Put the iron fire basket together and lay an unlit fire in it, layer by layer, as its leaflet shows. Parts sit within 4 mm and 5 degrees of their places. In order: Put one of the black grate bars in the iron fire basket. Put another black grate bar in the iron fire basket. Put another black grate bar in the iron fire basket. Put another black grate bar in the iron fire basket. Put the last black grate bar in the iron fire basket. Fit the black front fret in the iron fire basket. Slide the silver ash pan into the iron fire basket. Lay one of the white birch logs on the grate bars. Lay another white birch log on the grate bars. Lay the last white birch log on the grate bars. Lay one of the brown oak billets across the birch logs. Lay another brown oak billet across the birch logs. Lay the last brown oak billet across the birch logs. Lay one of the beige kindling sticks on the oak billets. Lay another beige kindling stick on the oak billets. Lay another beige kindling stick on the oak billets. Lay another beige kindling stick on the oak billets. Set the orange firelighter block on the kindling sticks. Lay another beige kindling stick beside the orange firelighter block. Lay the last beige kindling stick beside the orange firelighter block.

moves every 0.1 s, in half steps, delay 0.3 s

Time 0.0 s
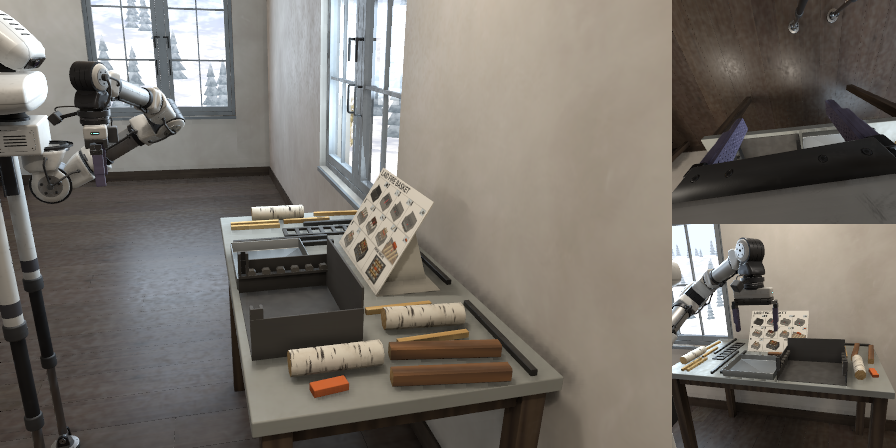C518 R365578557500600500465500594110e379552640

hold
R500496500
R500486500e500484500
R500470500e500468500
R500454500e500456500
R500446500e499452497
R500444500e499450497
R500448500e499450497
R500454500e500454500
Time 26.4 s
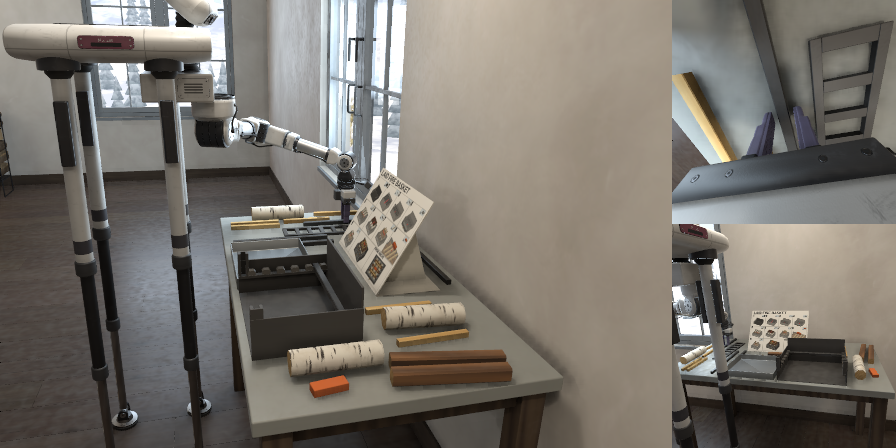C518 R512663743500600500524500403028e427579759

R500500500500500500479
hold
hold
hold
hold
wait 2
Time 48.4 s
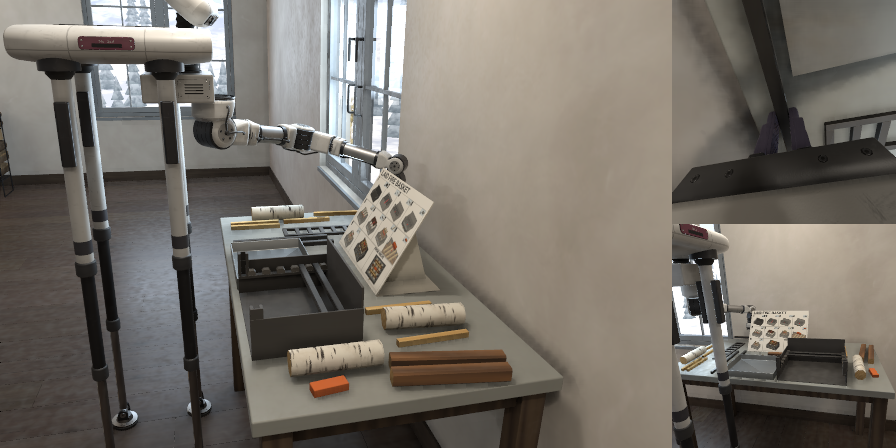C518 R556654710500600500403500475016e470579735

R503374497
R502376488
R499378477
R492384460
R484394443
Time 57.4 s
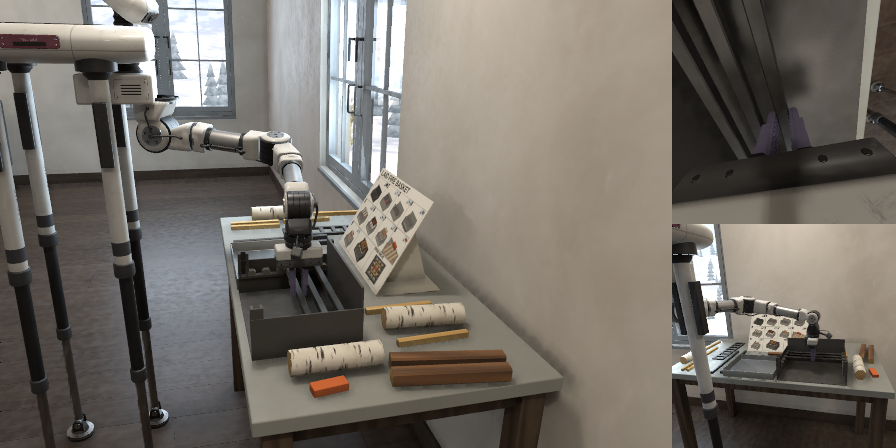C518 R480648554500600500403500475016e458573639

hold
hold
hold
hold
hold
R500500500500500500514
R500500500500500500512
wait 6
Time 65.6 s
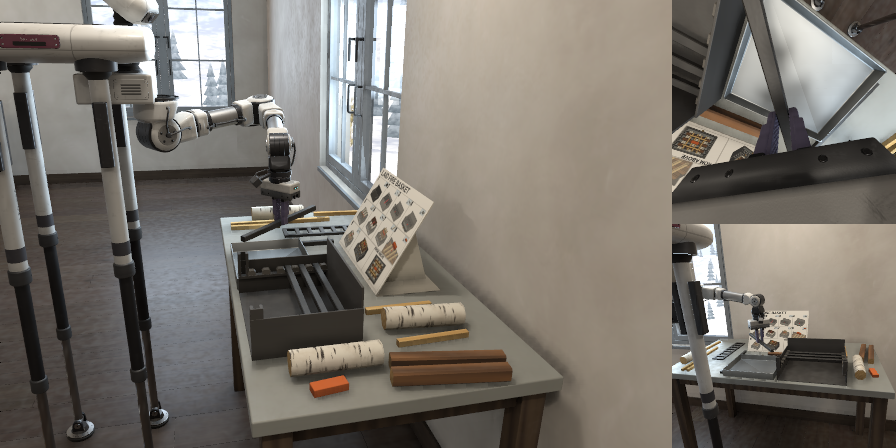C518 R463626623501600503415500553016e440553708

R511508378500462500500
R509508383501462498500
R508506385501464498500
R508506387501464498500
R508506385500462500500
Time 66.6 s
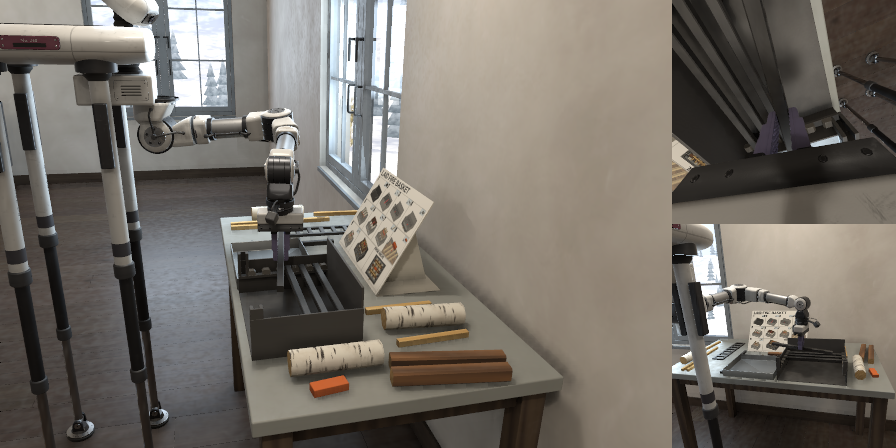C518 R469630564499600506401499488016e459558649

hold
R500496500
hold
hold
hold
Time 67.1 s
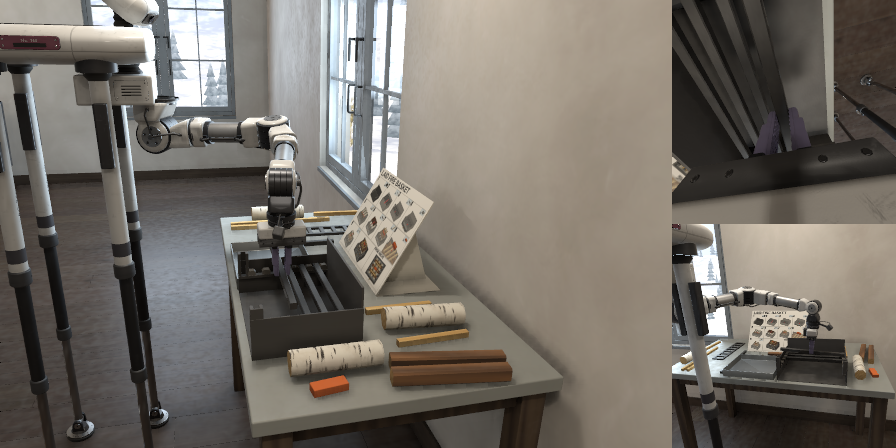C518 R470634552499600505403500475016e458561637

R500502500
R500508500
R500514500
R501516498
R502516494
R502516492
R501518496
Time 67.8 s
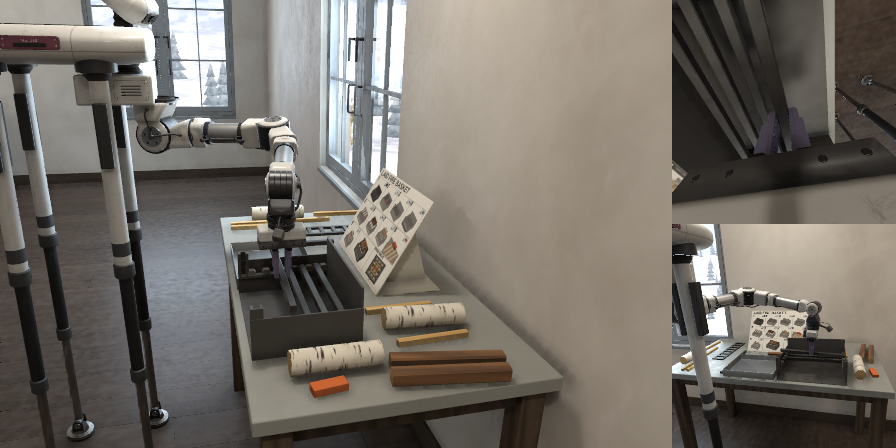C518 R470636552499600505403500475016e458562637

R498520499
R497520501496500499500
R499518502492500500500
R501516504492500500500
R501512503494500498500
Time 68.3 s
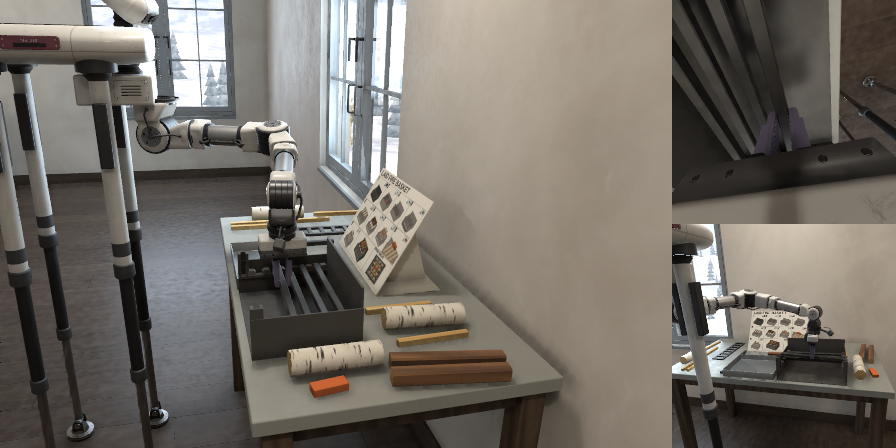C518 R471641551499600505403500475016e457565636

R499512502
R500512500
R500508500
R500508500
hold
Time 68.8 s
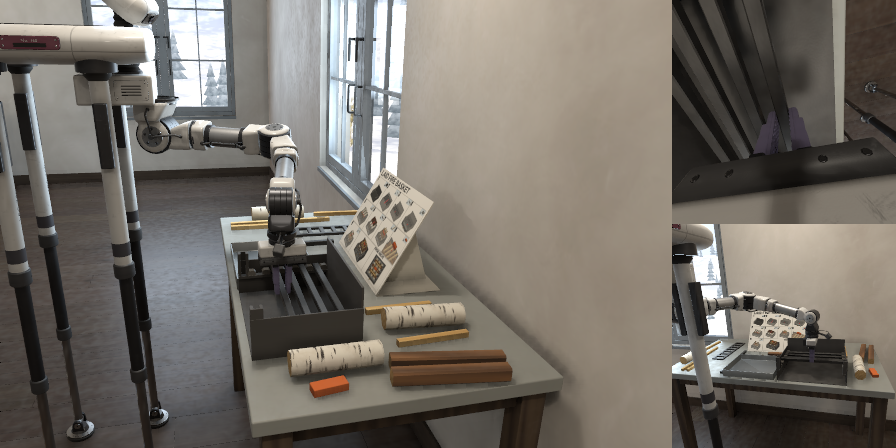C518 R471646552500600500403500475016e458568639

R500500500
hold
R500498500
hold
hold
R500502500502500501514
R500502500502500501512
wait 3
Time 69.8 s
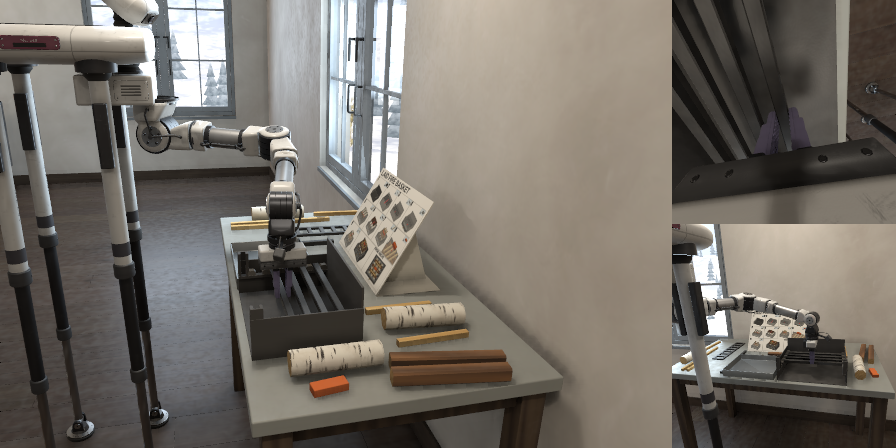C518 R471648551500600500403500475016e458569639

R500500500500500500500
hold
hold
R500474508500498500500
R500448521500494500500
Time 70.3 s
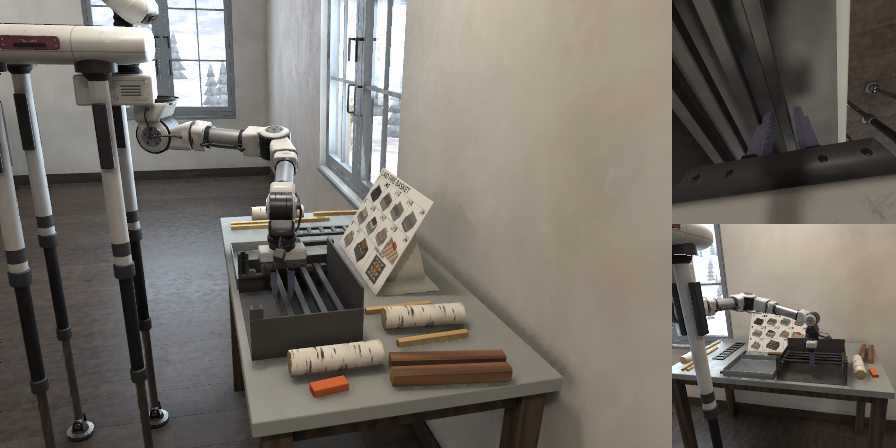C518 R471649551500600500403500475028e458569638

R504438554500482500500
R511450587500470500500
R516466610500462500500e505476606
R516474616500458500500e498482615
R517480620501458503500
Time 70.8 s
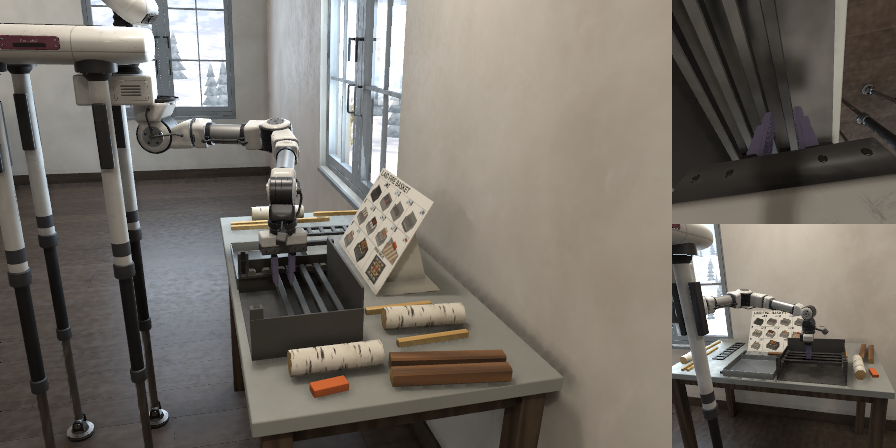C518 R471640558500600500406500467028e459564644

R519482623501458503500
R516494624502460501500
R512502625500460500500
R510510622500458500500
R513514619500458500500
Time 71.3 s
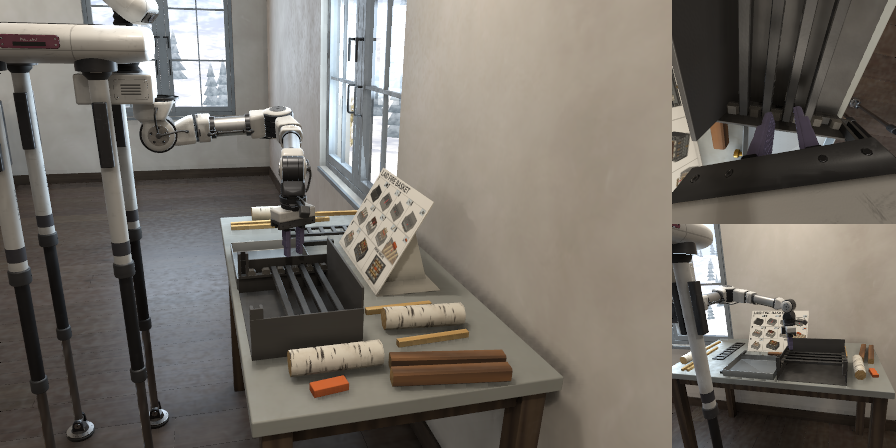C518 R475634588500600500423500436028e457559672

R515520615502460501500
R514524617501460503500
R512524617499460502500
R510524616500460500500
R510524616502460501500
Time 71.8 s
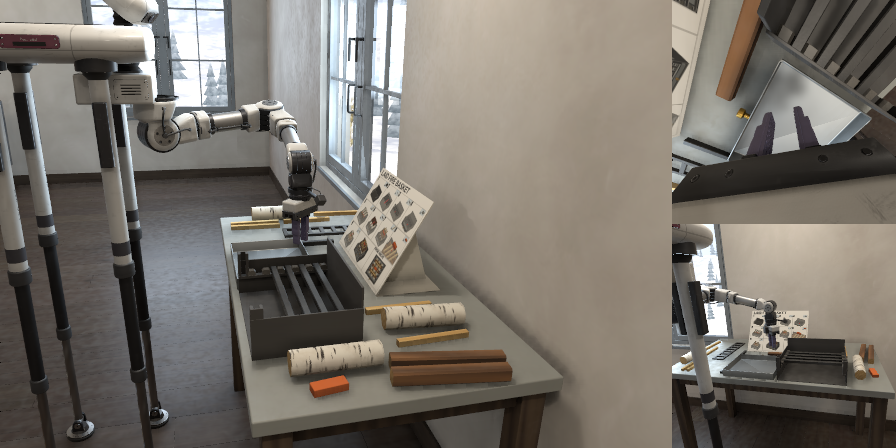C518 R478637618500600500450500413028e447557698

R511524619502458501500
R511524621500458500500
R509526620500460500500
R510528618500460500500
R512532617502460501500
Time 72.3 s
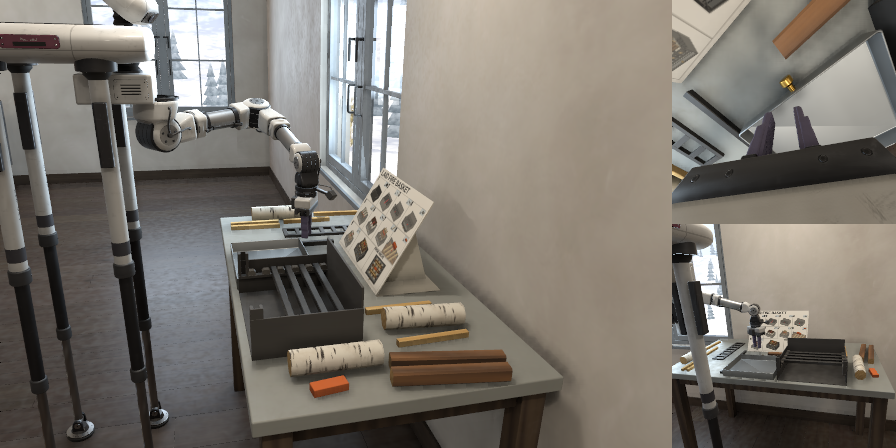C518 R480643648500600500484500401028e433558717

R513534609500462500500e448522538
R512538596500468500500
R508542563501478498500
R504540528503490499500
R501528504
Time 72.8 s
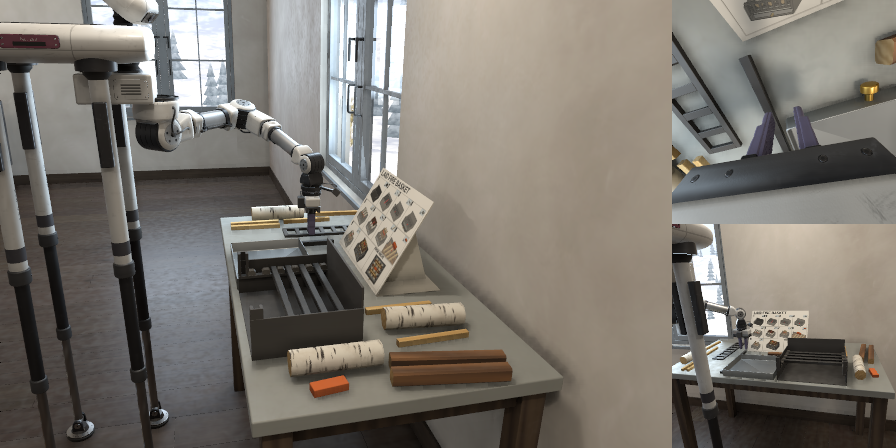C518 R483651677499600499518499402028e418561730

hold
hold
hold
hold
R482512497
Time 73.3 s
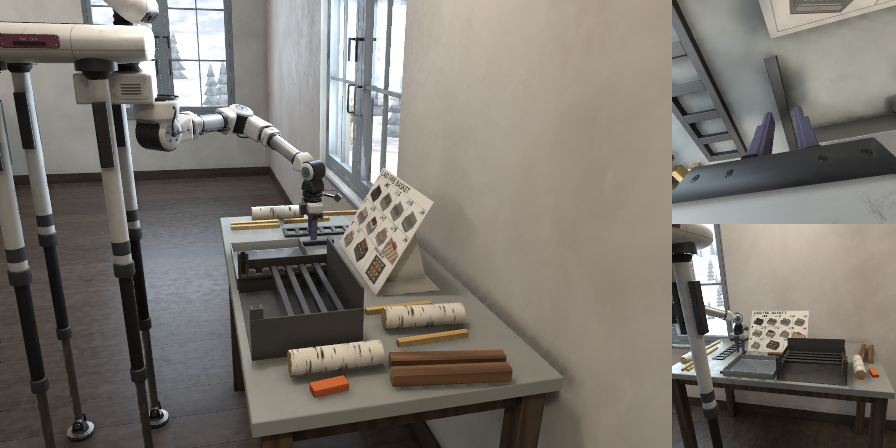C518 R484658683500600500525500403028e416565732

R465526491
R463534493
R478530495
R490518499
hold
R500500500
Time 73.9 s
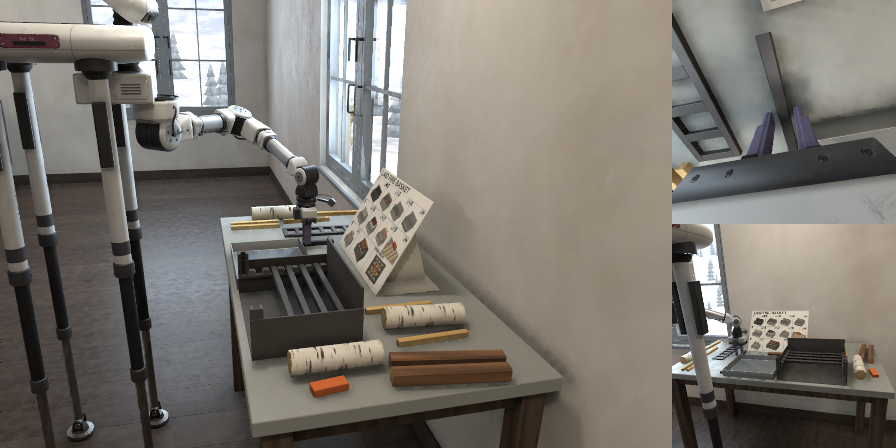C518 R478662681500600500525500403028e414567733

R500500500500500500479
hold
hold
hold
hold
hold
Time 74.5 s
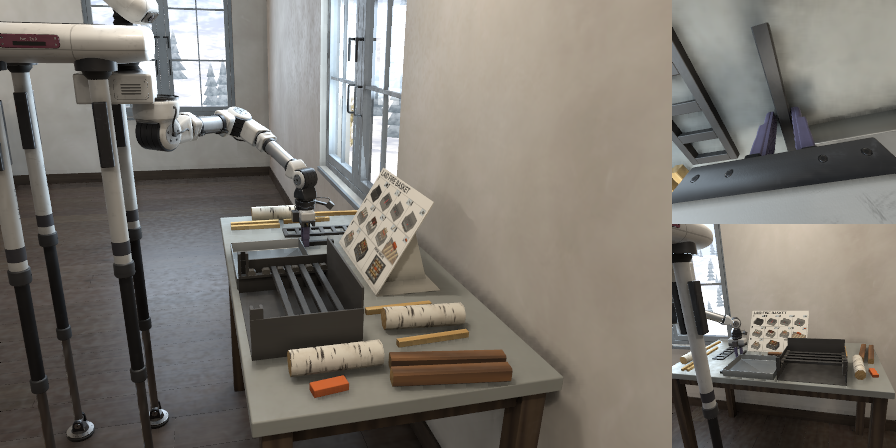C518 R477664681500600500525500403016e413568733

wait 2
R512498514
R525498529
R529496534
R524496524500500500515
R515496513500500500512
hold
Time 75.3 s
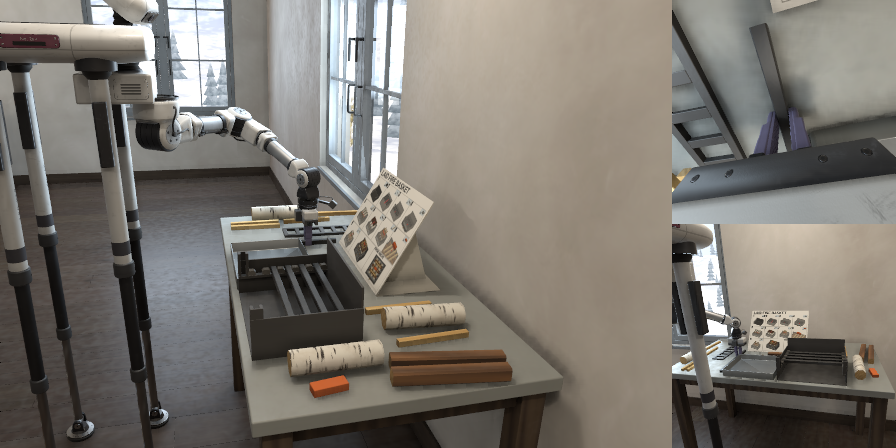C518 R480664685500600500525500403016e414568733

hold
hold
hold
hold
hold
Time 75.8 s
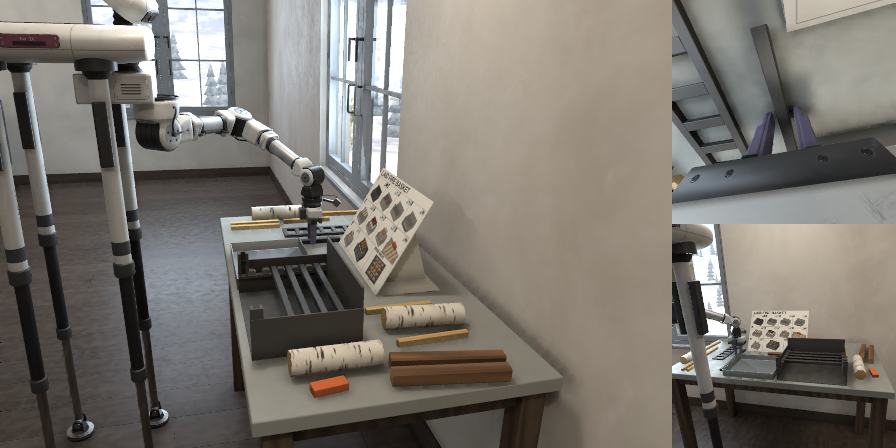C518 R483663687500600500524500403028e414568733

R496474499
R490446497
R473420494
R453410490
R440410486
R438420483500500500528
R450438485
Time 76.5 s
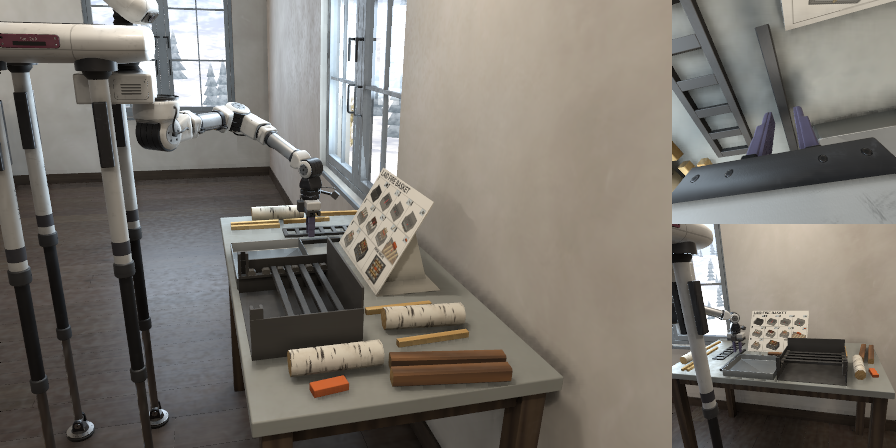C518 R480654687500600500525500403028e411562734

R466456489
R483476495
R492492498499500502500
hold
R500500500
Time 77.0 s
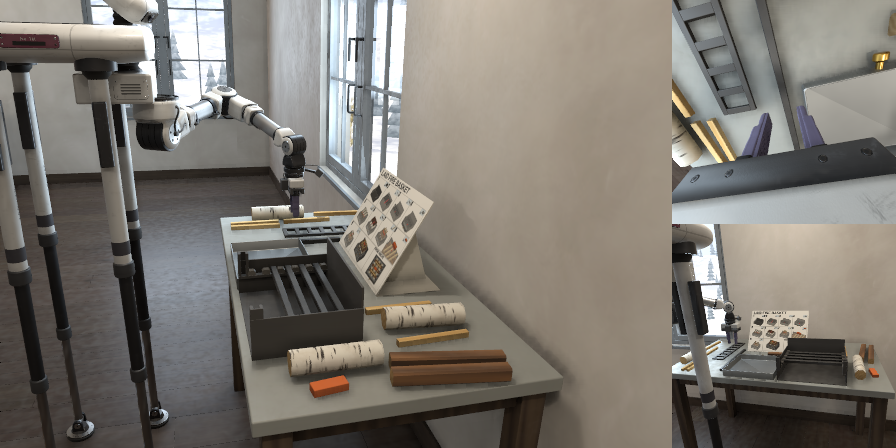C518 R468636683501600500524500403043e401549737

hold
hold
R501528498500500500472
R499556497
R499584497
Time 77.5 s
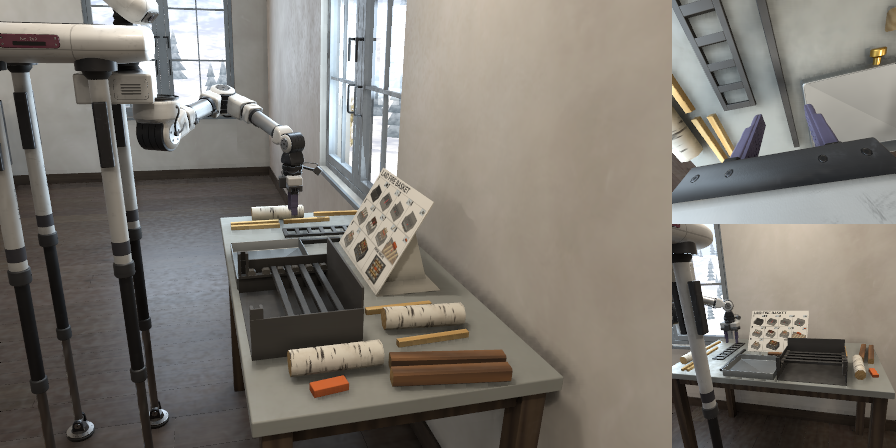C518 R467635683500600500524500403056e400549737

R500590500
R500578500
R500554500
R498528499
hold
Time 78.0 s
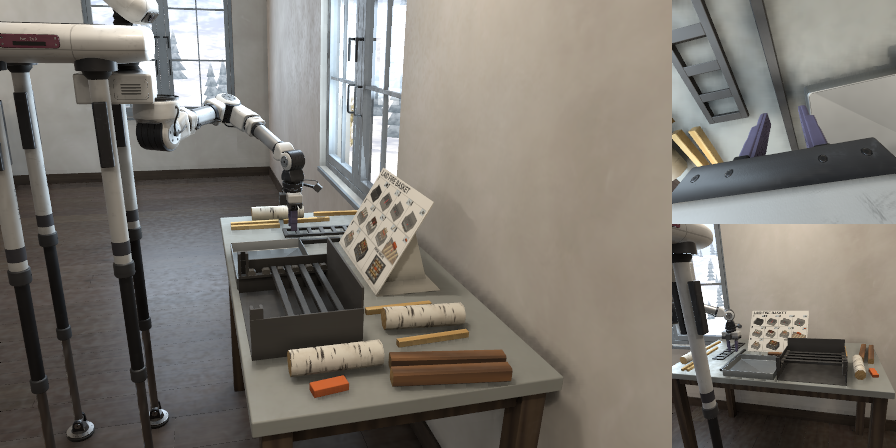C518 R467652683499600500524500403033e404557737

hold
hold
hold
R500516500
R499532502e499526502
R501538503
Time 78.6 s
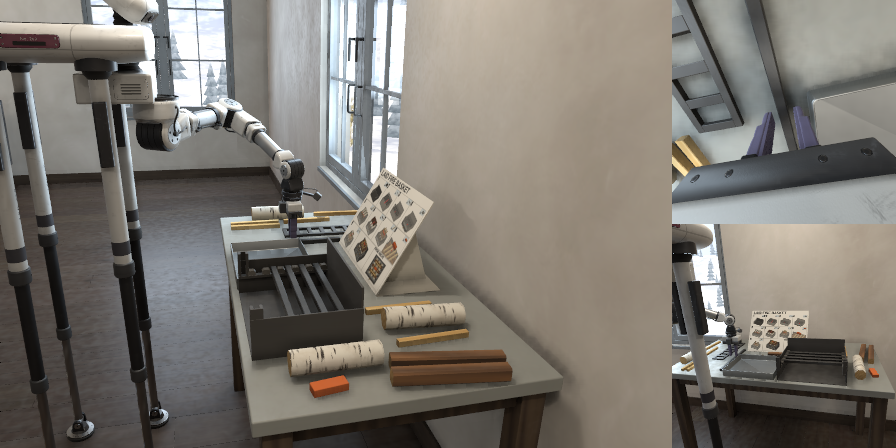C518 R466657683500600500524500403028e405561737

R501528504
R499516502
hold
hold
R502500501500500500479
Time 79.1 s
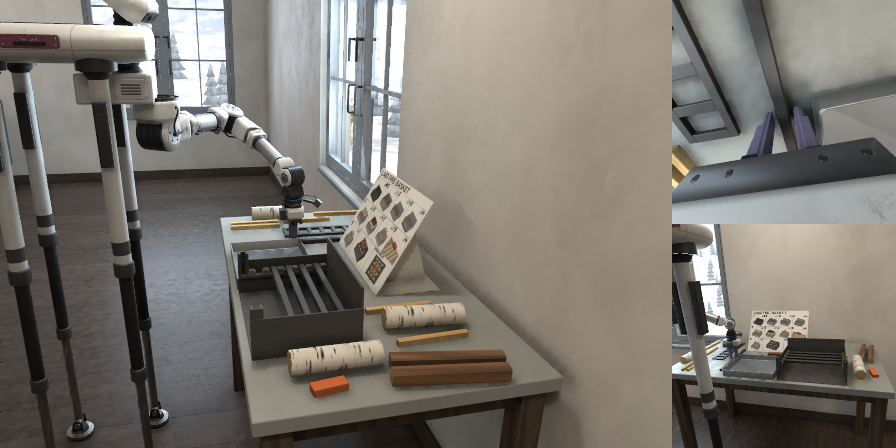C518 R466663683500600500524500403028e406565737

hold
hold
hold
hold
hold
hold
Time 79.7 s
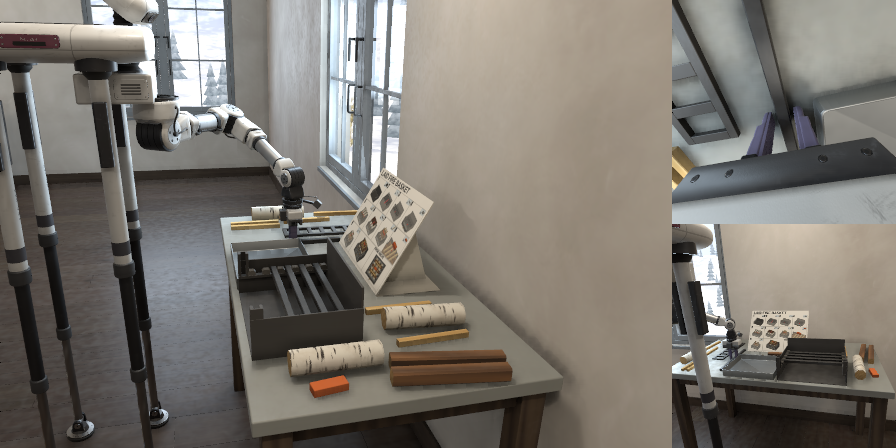C518 R467664683500600500524500403022e406566737

hold
R500472500
R501442498
R502410488498504499500
R499394470500510500500
R499402443500520500500
R496420417500528500500
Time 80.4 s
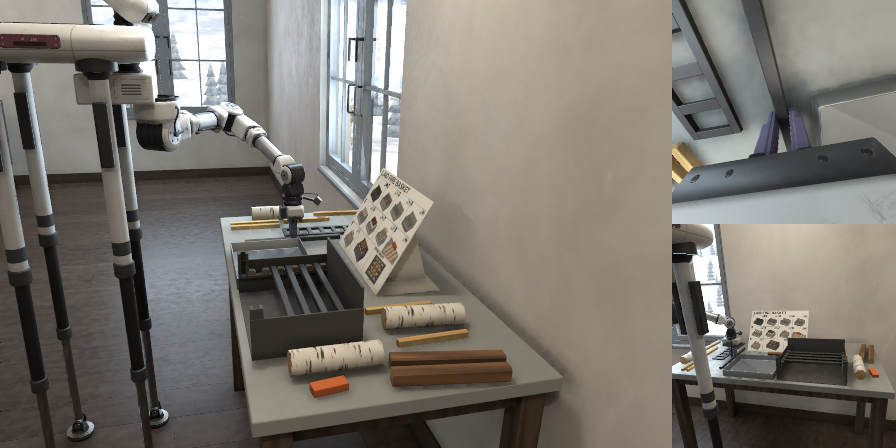C518 R467659683500600500525500403016e405563737

R494440398499534502500
R494446389499534502500
R497450388499536502500
R499450389500536500500
R494452389500536500500
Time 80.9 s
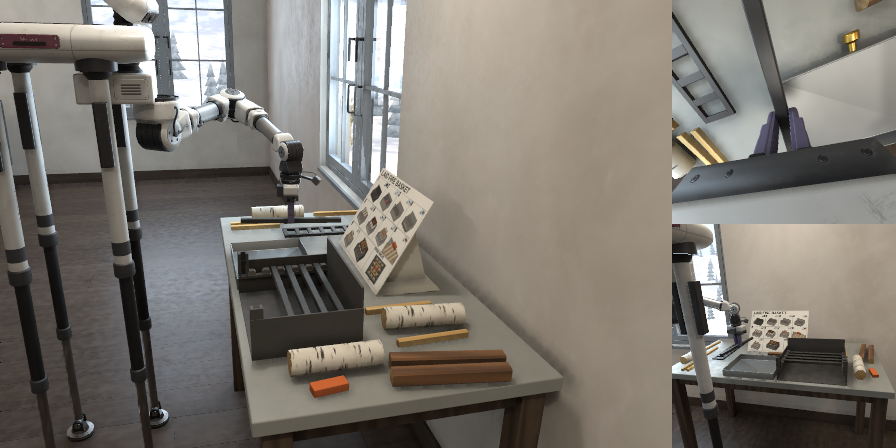C518 R466638668499600500506500400016e411551733

R488452390500534500500
R489454394499536502500
R490456396499536502500
R492464397499538502500
R491472393500538500500
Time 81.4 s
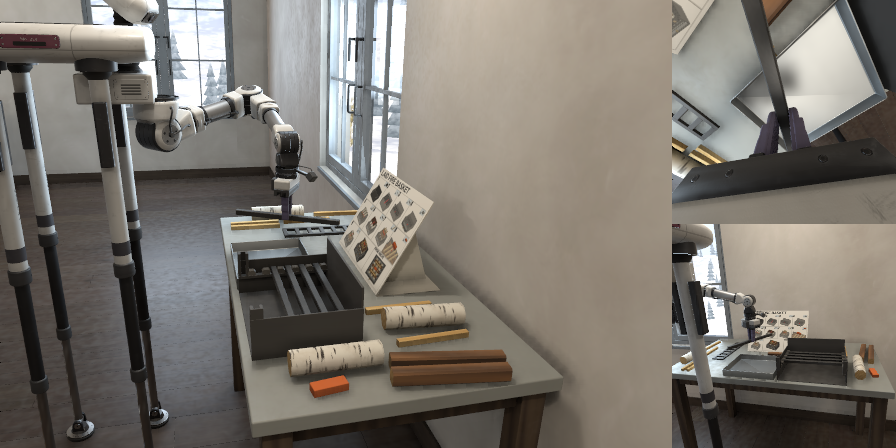C518 R465627640498600501475500403016e429547719

R493484387500538500500
R494492383500538500500
R492498383500538500500e553520395
R492498383500538500500e546522391
R493500381500540500500e538518384
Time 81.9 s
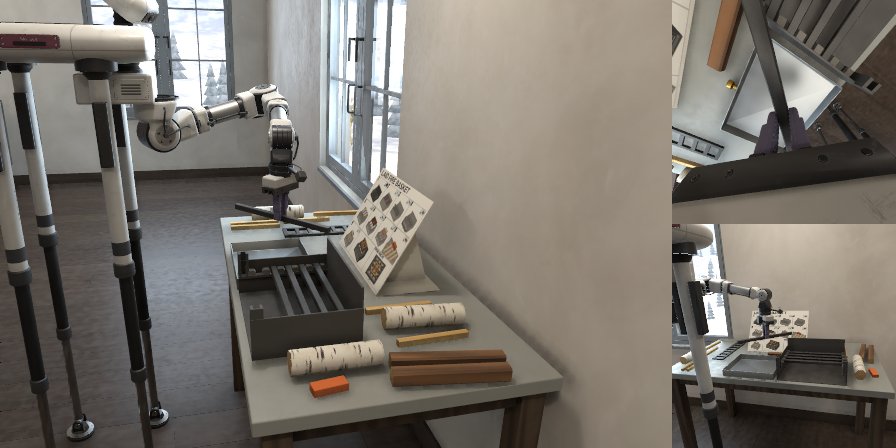C518 R463619613497600502445500416016e445545698

R493504381500540500500e529512379
R492504383500538500500
R491504386500538500500
R493504387500538500500
R495508388500538500500
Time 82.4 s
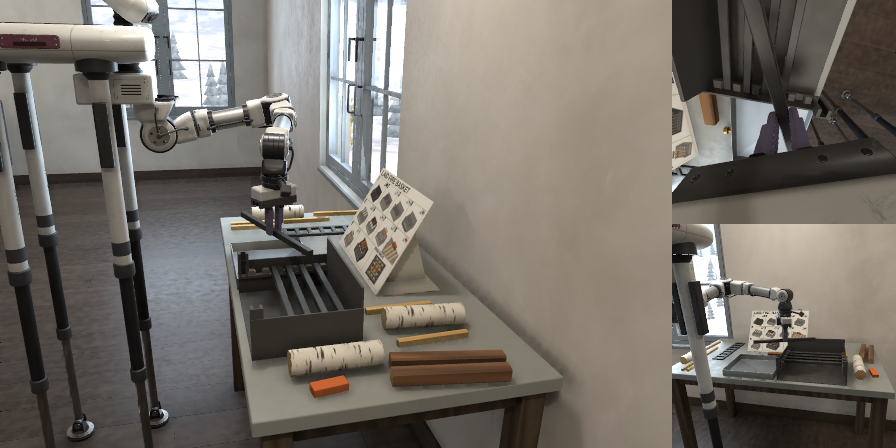C518 R462620583497600504420500440016e456549670

R497528403500532500500
R496552425500524500500
R498558458498512499500
R501546482498504499500
R504524499
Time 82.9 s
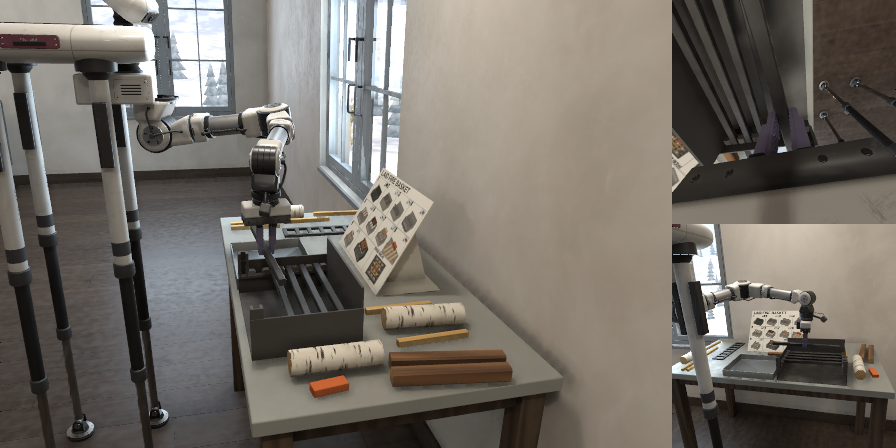C518 R460623555498600506405500469016e458554641

hold
R502496501
hold
hold
R502502501
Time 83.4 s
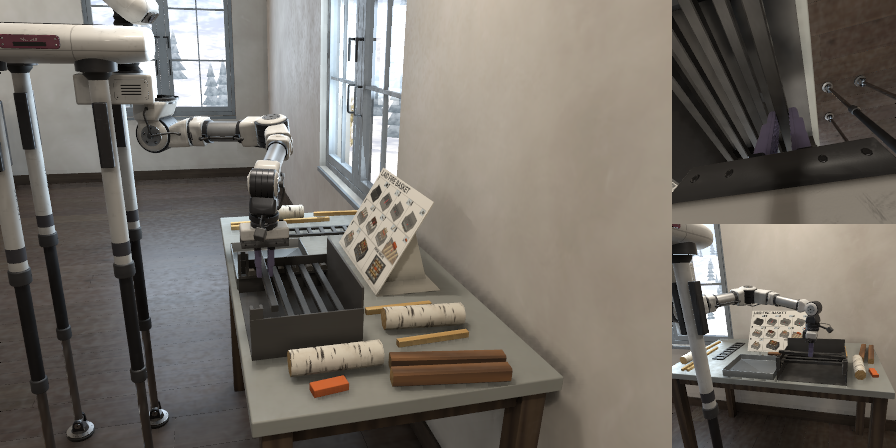C518 R460634549498600506403499475016e457560635

R502510501501502498500
R502516501
R499518502
R501518498
R502518494
R502518494
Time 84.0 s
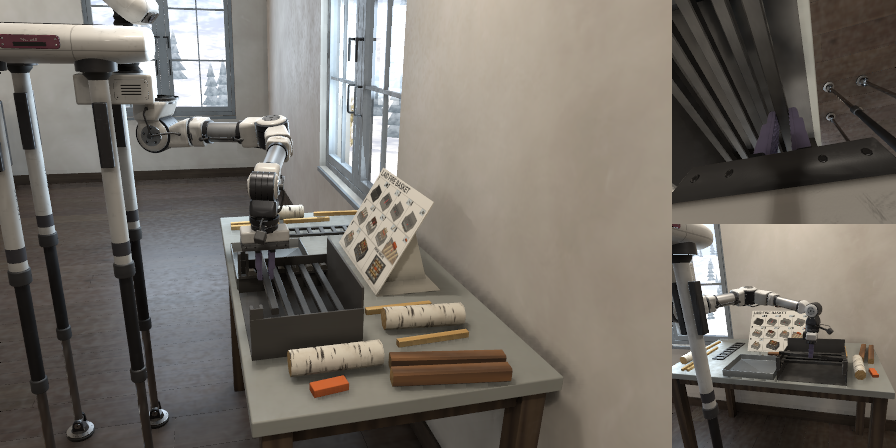C518 R461636549499600506403500475016e457561635

R501520498498500499500
R500520500494500498500
R497520501492500498500
R499518504492500498500
R497514503496500501500
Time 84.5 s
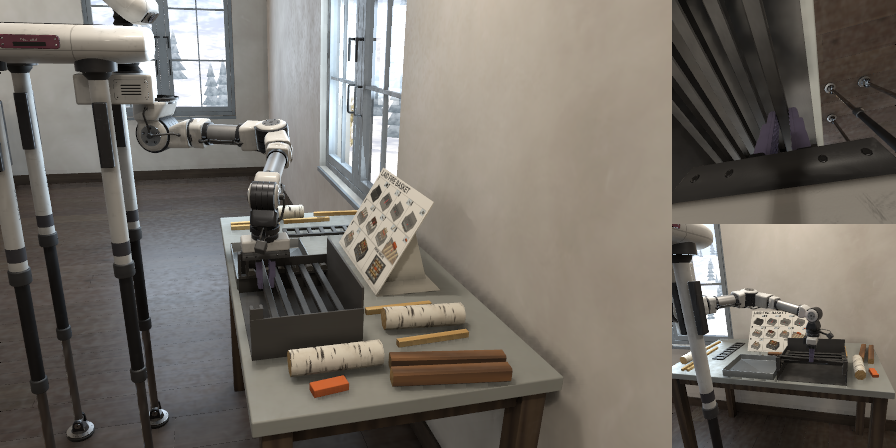C518 R461642549499600506403500475016e457564634

R501512503
R502510501
R501508503
R500504500
hold
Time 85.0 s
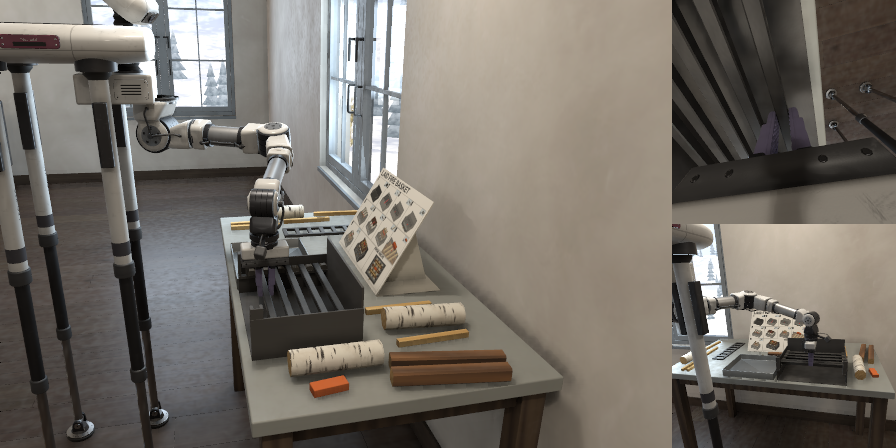C518 R461647549500600501403500475016e458567637

R500498500
R500498500
hold
hold
R500500500500500500515
R500500500500500500512
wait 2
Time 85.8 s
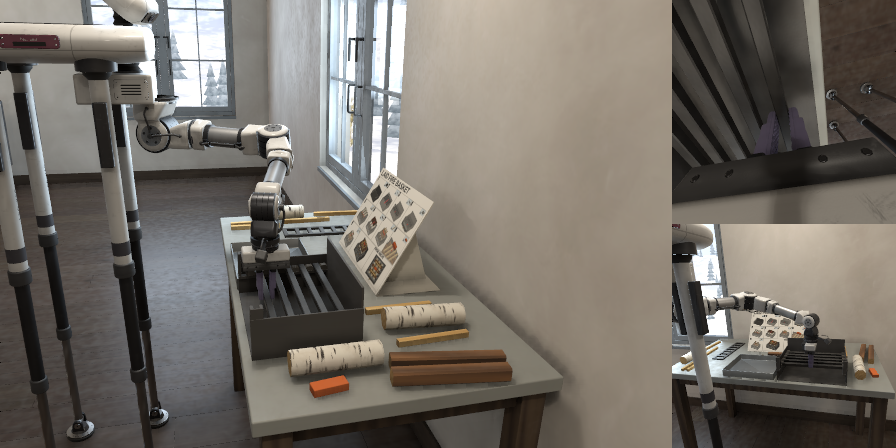C518 R461649549500600500403500475016e458568637

hold
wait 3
R500474508
R502448521502500501500
R509434553506500500500
R518444583512500502500
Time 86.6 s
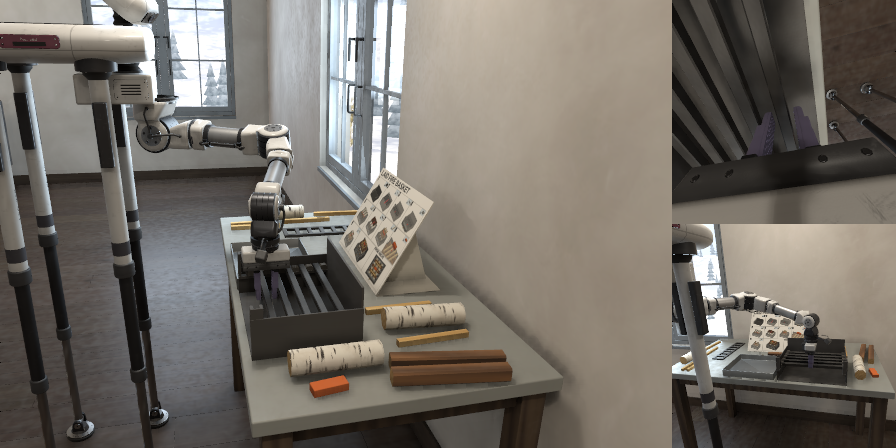C518 R461649549500600501403500475028e458568636

R528462605513500504500
R533476611515500505540
R532484614517500505540
R529484616518502503540
R526484619518502503540
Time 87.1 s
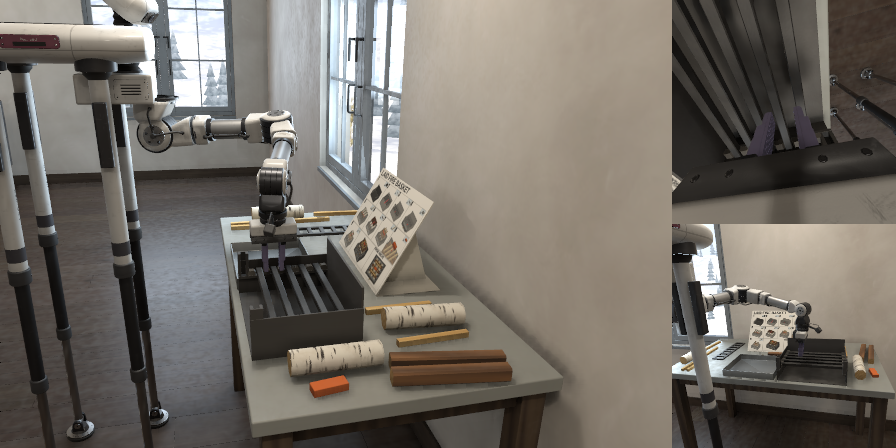C518 R465636567498600508403500475028e459559649

R523486622517500505540
R522498624517500505527
R525510623515500505500
R527516621516500503500
R527518621516500503500
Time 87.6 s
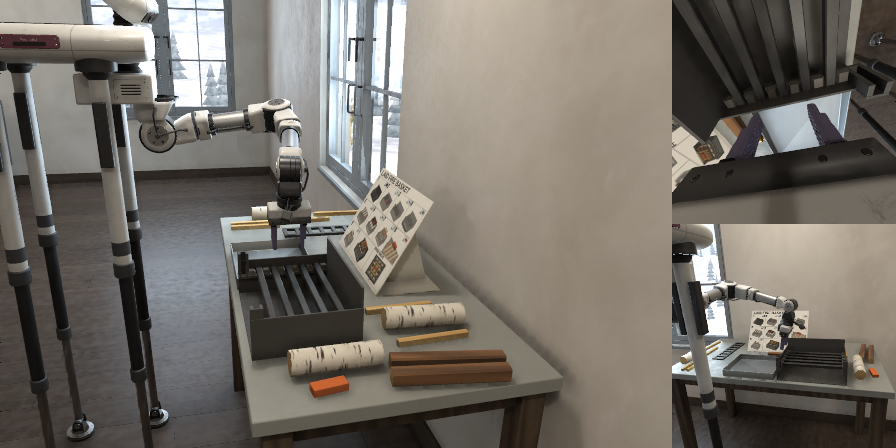C518 R471632597495598522403500476068e457553668

R529522624518502503500
R530524626517502505500
R529520622517500505500
R529516618516500503500
R527516615516500503500
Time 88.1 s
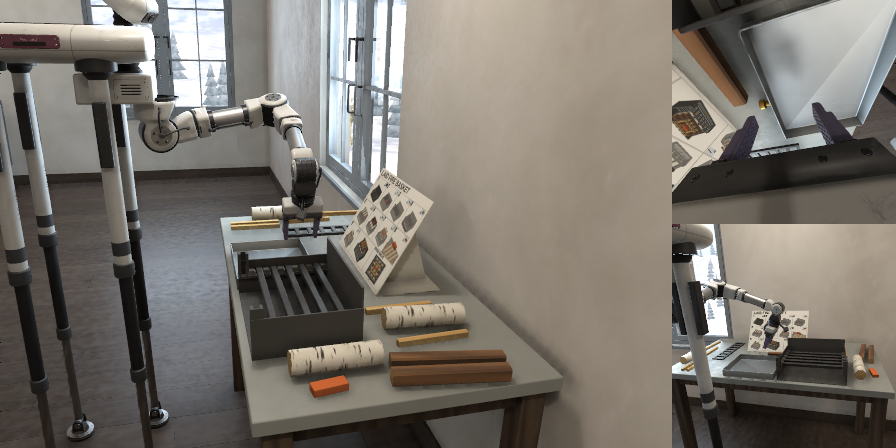C518 R478637628492593535403500477076e453551685

R527518615516500503500
R527518615516502503500
R525518615516502503500
R522518620516500503500
R521520622516500503500
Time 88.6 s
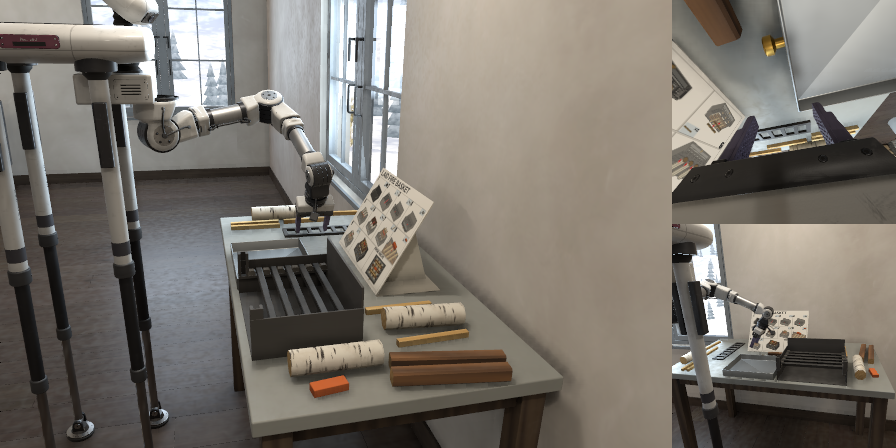C518 R484641658489588547403500477076e447550697

R527520623516502503500
R532520621516502503500
R532520619516500503500
R529520618516500503500
R526524613516502503500
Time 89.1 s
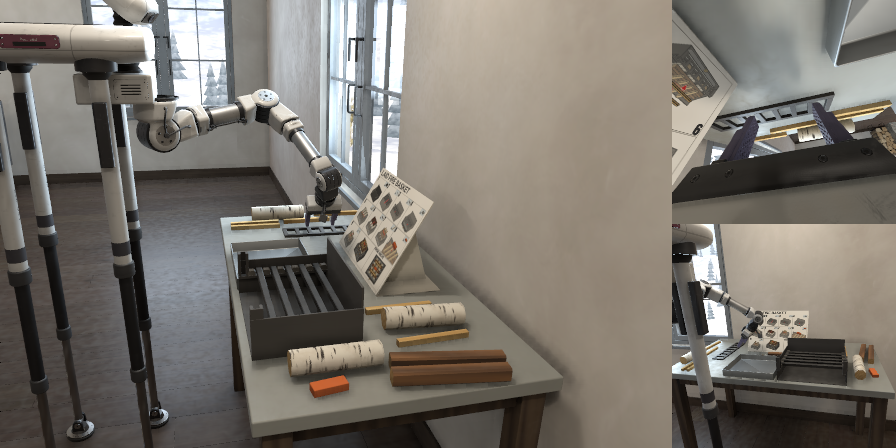C518 R490646688487580558402500478076e442550705

R523528601514502502500e492540519
R515536567510502501500e492556520
R505538533e496552513
R500526506
hold
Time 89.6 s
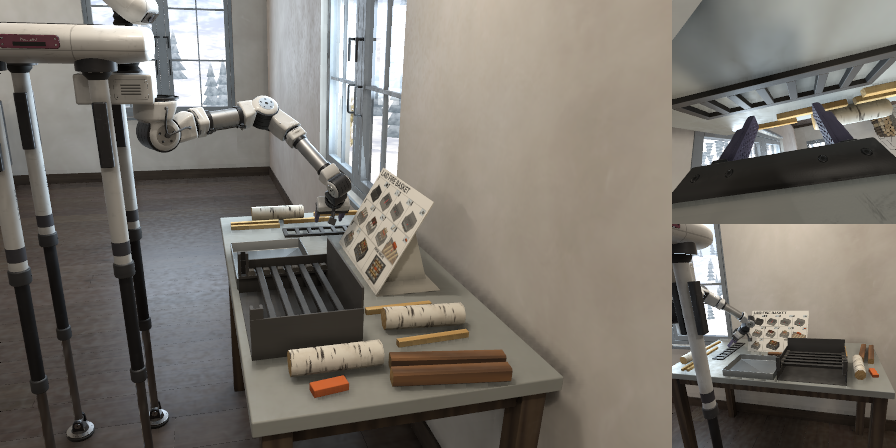C518 R497652716485572568402500478076e441556708

hold
R500500500
hold
hold
R500514500
R501528498500498500500
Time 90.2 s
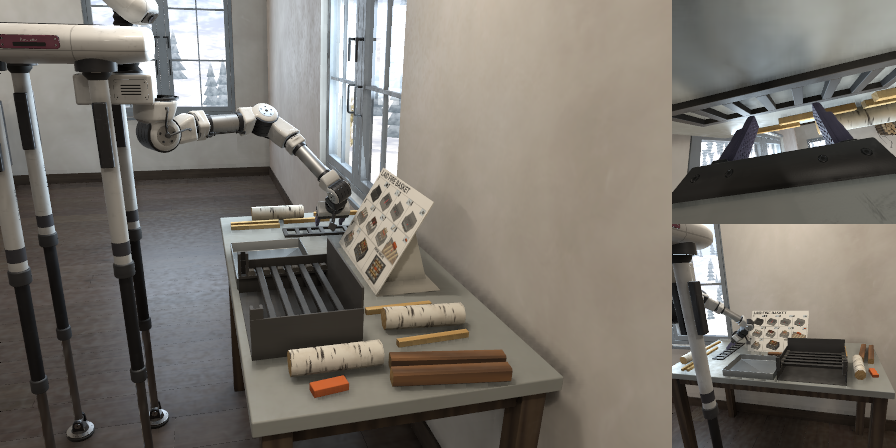C518 R497657718485571569402500479076e440562710

R499532497
R499524496
R499514497
hold
hold
R500500500500500500469
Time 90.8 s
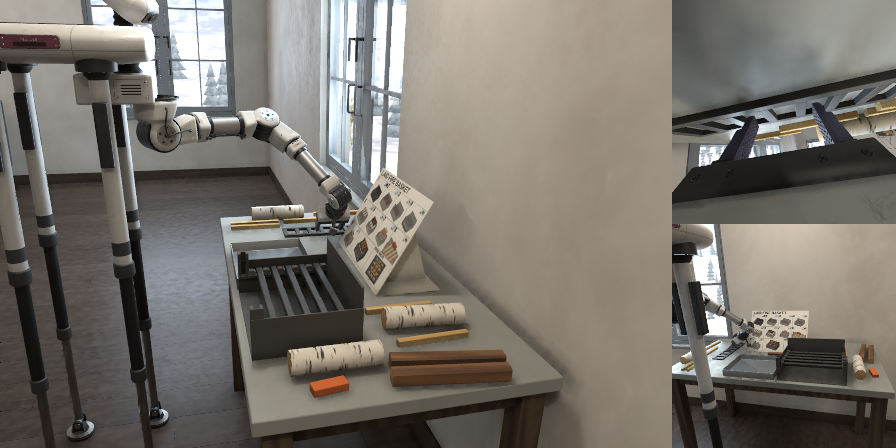C518 R497662718485571569402500478076e441566709

hold
hold
hold
hold
hold
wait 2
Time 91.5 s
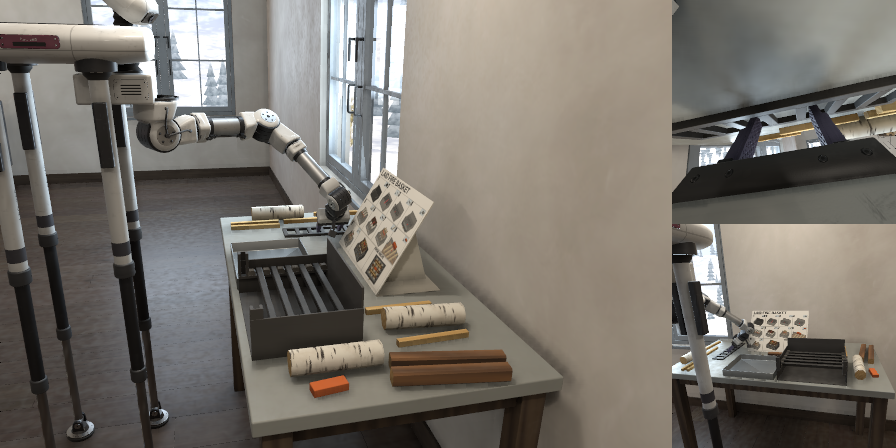C518 R497663717485571569402500478059e441567709

R498472499
R494446492498498499500
R480420471492492498500
R462414440487484496500
R446428418481478492500
R439448406480476492500
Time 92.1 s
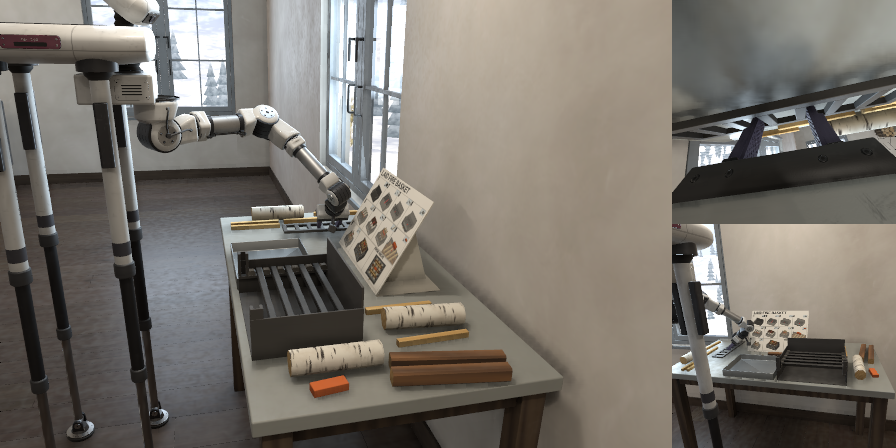C518 R496657716484572567403500477059e440563710

R436460401478474491500
R439458399476474490500
R439456399476474489500
R442456396477474487500
R446458391478474485500
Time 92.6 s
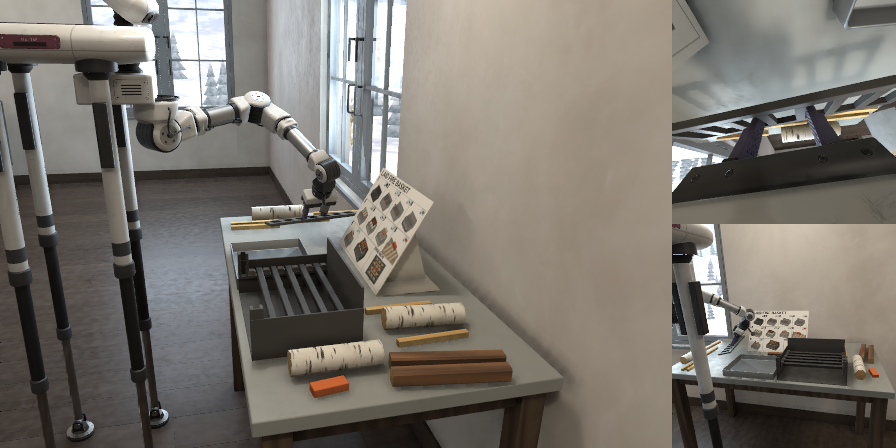C518 R482643695478584549409501458059e433553716

R447462387478474485500e485500514
R451464388478474483500e491506510
R454462392478474483500e494500505
R458454393481474481500e501490496
R458450391481474480500e507486490
